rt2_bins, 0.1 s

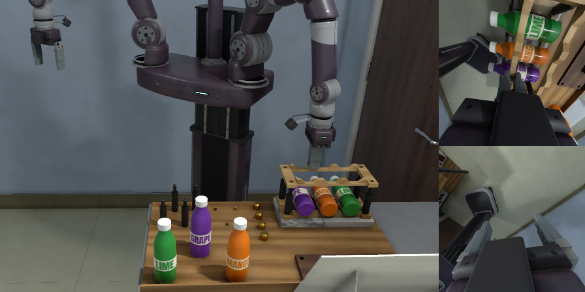R 213 -512 317, 0 0 -100, 0 -100 0, 94. L 161 452 162, 0 0 -100, 85 52 0, 11. Base. Camera 1273 692 752, -80 -40 -44, -46 89 4

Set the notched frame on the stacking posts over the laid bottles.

0 128 128 128 128 128 128 0 128 129 127 128 128 127 255 128 128 128
